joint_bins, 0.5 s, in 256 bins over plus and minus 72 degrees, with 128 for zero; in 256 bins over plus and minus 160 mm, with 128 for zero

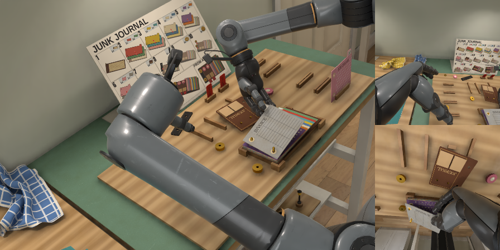R joints 78 29 -75 45 -60 103 -104, 529 23 894, -77 59 -27, 8 -33 -94, 9, tips 17 33 123, 25 59 125, 6 58 124, -13 57 120. L joints 30 74 6 77 -84 84 -158, 573 377 1087, -2 -61 -79, -98 -12 12, 96, tips 17 13 122, 29 -106 123, 6 -107 125, -18 -107 121. Torso joints 553. Base. Camera 127 865 1581, 49 -63 -61, -84 -52 -14

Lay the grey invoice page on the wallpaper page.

132 123 126 110 128 135 118 27 128 131 128 128 125 128 128 128 128 128 128 128 128 128 128 128 128 128 128 255 128 128 128 128 128 128 128 128 128 128 128 128 128 128 128 128
